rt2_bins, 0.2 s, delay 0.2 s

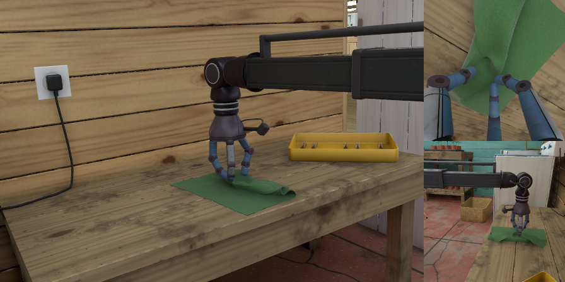R 594 721 458, 0 0 -100, -75 67 0, 27, tips 0 -45 146, 8 5 146, -9 4 146. Camera -368 528 762, 95 23 -22, 22 -97 -6

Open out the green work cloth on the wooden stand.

0 128 128 134 128 128 128 208 128 128 128 128 128 128 128 128 128
